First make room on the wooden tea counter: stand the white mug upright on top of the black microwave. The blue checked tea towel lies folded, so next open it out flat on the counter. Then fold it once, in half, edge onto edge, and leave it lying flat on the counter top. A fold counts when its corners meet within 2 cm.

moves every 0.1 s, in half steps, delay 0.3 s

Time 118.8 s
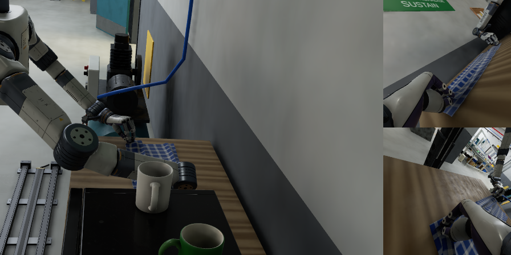C522 R494711563502600500422502562000t514536626i524547624m507552626r490543556l478542551e442637529 L460709707560571462440570538000t516460625i525450626m504454625r490457556l478458551e357640744

hold
hold
hold
Ri497492497m499491495 Li496510496
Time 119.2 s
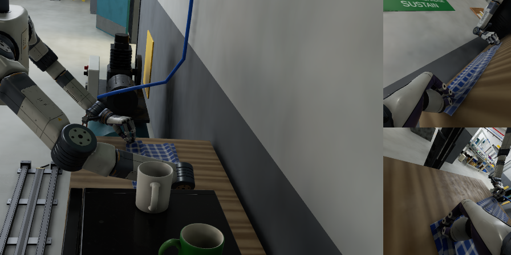C522 R492711563502600500422502562000t514536626i524547624m507552626r490543556l478542551e441637527 L461709707560571462440570538000t516460625i525450626m504454625r490457556l478458551e358640744

Rt502515495i499500500m499498497r500499502l500499501 Lt501487495i497505498m501502497r500501502l500501501
Rt501499498i501512501m500510499r500497506l500499503 Lt500499498i499495500m501492500r500501503l500501503
Rt501487499i499521501m500517500r500498508l501497506 Lt499508499i499489500m502486500r500502508l501503506
Rt501483499i499520499m500518500r500499507l501498507 Lt499510500i500489499m502486501r500502507l501502507
Rt500487500i499514499m500511500 Li499491500
Rr500500502 Lt500503500i500497500m500497500r500500502
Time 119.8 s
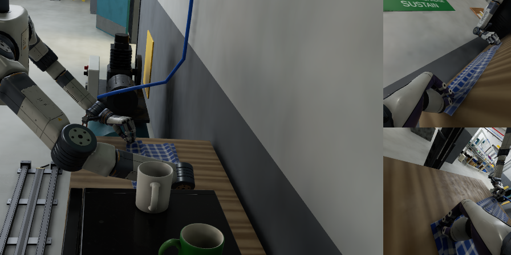C522 R492712563502600500422502562000t514538625i525551626m506554625r490542558l478541552e441637527 L461709707560571462440570538000t516460624i525448626m505451625r490458558l478459552e358640744

Rt500499500i500502500 Lr500500502
hold
hold
hold
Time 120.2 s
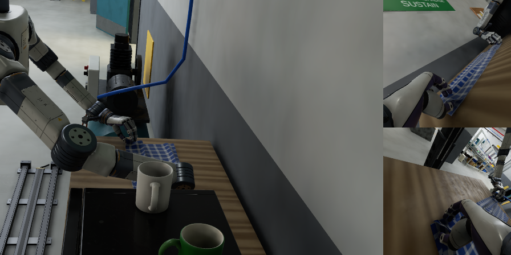C522 R492712563502600500422502562035t515522624i524571625m506571625r490541565l479539559e441637527 L461709707560571462440570538016t515469624i524437625m506437625r490460565l479461559e358640744

hold
R500482500 L484496509
R498464498 L471490517
R491448496 L466474522
R481444495 L468458519
R475442493 L473440517
